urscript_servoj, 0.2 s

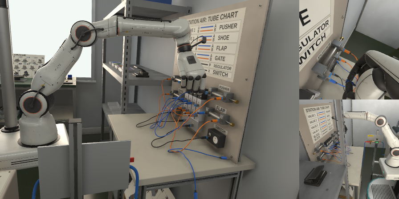R joints 18 27 61 -47 94 62, 705 -257 1122, 28 24 -93, -17 -94 -30, 0, tips 24 54 153, 26 79 156, 10 64 89, -15 61 80, -31 60 72. Torso joints 463. Base. Camera 73 -988 1311, 46 85 -24, 88 -46 8
servoj([0.3166, 0.4751, 1.0687, -0.8189, 1.6345, 1.0819])
rq_move(255)
set_thumb([0.024, 0.054, 0.153])
set_index([0.026, 0.079, 0.156])
set_middle([0.010, 0.064, 0.089])
set_ring([-0.015, 0.061, 0.080])
set_little([-0.031, 0.060, 0.072])
set_torso([0.463])
set_base([0.000, 0.000, 0.0000])

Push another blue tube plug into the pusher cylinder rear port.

servoj([0.3179, 0.4944, 1.0526, -0.8030, 1.5967, 1.0823])
set_thumb([0.026, 0.067, 0.147])
set_index([0.028, 0.067, 0.149])
set_little([-0.031, 0.059, 0.073])
set_base([0.000, 0.000, 0.0001])
